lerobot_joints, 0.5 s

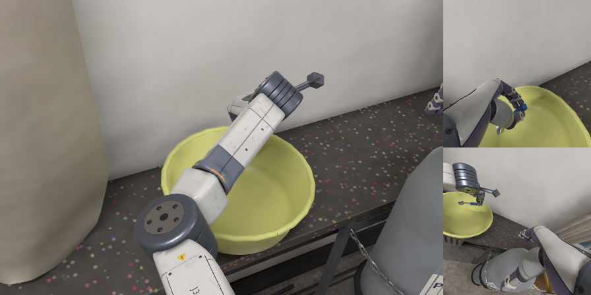R joints 110 43 -76 115 -101 97 -110, 503 -136 433, 0 0 -100, 100 0 0, 96, tips 15 -12 123, 21 106 124, 4 106 125, -13 107 122, -28 104 102. L joints 76 17 -67 62 38 -74 68, 765 106 218, 10 -16 -98, -93 -37 -3, 9, tips 15 -33 124, 24 -57 125, 7 -58 125, -10 -43 56, -22 -42 51. Torso joints 849. Base. Camera -10 330 919, 71 -14 -69, -13 -99 6
{"right_j1.pos": 109.7, "right_j2.pos": 43.0, "right_j3.pos": -76.1, "right_j4.pos": 114.6, "right_j5.pos": -100.7, "right_j6.pos": 96.8, "right_j7.pos": -110.5, "right_grip.pos": 100, "right_thumb_x.pos": 14.9, "right_thumb_y.pos": -12.0, "right_thumb_z.pos": 123.1, "right_index_x.pos": 21.1, "right_index_y.pos": 105.6, "right_index_z.pos": 124.2, "right_middle_x.pos": 4.0, "right_middle_y.pos": 106.3, "right_middle_z.pos": 125.3, "right_ring_x.pos": -12.5, "right_ring_y.pos": 106.7, "right_ring_z.pos": 121.6, "right_little_x.pos": -28.1, "right_little_y.pos": 104.4, "right_little_z.pos": 102.2, "left_j1.pos": 75.7, "left_j2.pos": 16.9, "left_j3.pos": -66.9, "left_j4.pos": 62.5, "left_j5.pos": 38.4, "left_j6.pos": -73.6, "left_j7.pos": 67.8, "left_grip.pos": 10, "left_thumb_x.pos": 15.4, "left_thumb_y.pos": -32.7, "left_thumb_z.pos": 124.1, "left_index_x.pos": 23.9, "left_index_y.pos": -56.7, "left_index_z.pos": 125.4, "left_middle_x.pos": 6.6, "left_middle_y.pos": -57.6, "left_middle_z.pos": 125.4, "left_ring_x.pos": -10.4, "left_ring_y.pos": -43.1, "left_ring_z.pos": 55.9, "left_little_x.pos": -22.3, "left_little_y.pos": -41.5, "left_little_z.pos": 50.7, "t1.pos": 849.1, "forward.pos": 0.0, "left.pos": 0.0, "turn_left.pos": 0.0}

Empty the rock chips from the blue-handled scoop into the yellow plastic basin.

{"right_j1.pos": 109.7, "right_j2.pos": 42.9, "right_j3.pos": -76.1, "right_j4.pos": 114.6, "right_j5.pos": -100.7, "right_j6.pos": 96.9, "right_j7.pos": -110.4, "right_grip.pos": 100, "right_thumb_x.pos": 14.9, "right_thumb_y.pos": -12.0, "right_thumb_z.pos": 123.1, "right_index_x.pos": 21.1, "right_index_y.pos": 105.6, "right_index_z.pos": 124.3, "right_middle_x.pos": 3.9, "right_middle_y.pos": 106.3, "right_middle_z.pos": 125.3, "right_ring_x.pos": -12.6, "right_ring_y.pos": 106.7, "right_ring_z.pos": 121.6, "right_little_x.pos": -28.1, "right_little_y.pos": 104.3, "right_little_z.pos": 102.2, "left_j1.pos": 66.7, "left_j2.pos": 26.7, "left_j3.pos": -59.6, "left_j4.pos": 78.5, "left_j5.pos": 37.6, "left_j6.pos": -60.4, "left_j7.pos": 80.7, "left_grip.pos": 0, "left_thumb_x.pos": 16.9, "left_thumb_y.pos": -44.6, "left_thumb_z.pos": 120.3, "left_index_x.pos": 22.5, "left_index_y.pos": -50.4, "left_index_z.pos": 123.2, "left_middle_x.pos": 5.9, "left_middle_y.pos": -52.0, "left_middle_z.pos": 123.0, "left_ring_x.pos": -10.8, "left_ring_y.pos": -42.6, "left_ring_z.pos": 55.6, "left_little_x.pos": -21.6, "left_little_y.pos": -41.7, "left_little_z.pos": 51.4, "t1.pos": 849.0, "forward.pos": -0.2, "left.pos": -0.1, "turn_left.pos": 0.0}
